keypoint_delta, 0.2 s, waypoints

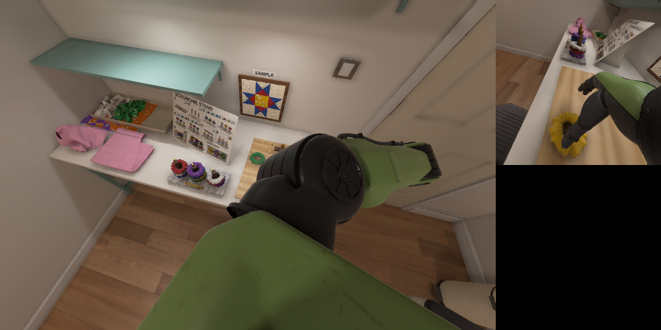R 181 777 277, -17 96 -21, -85 -4 53, 96, tips 15 -12 123, 24 106 124, 6 106 125, -10 40 66. Base. Head -58 60. Camera 1611, 0 87 50, 100 0 0

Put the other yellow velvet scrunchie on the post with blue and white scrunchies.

R513501490510499508514506497t500500501m500500500r500500500 B500500500 E501500
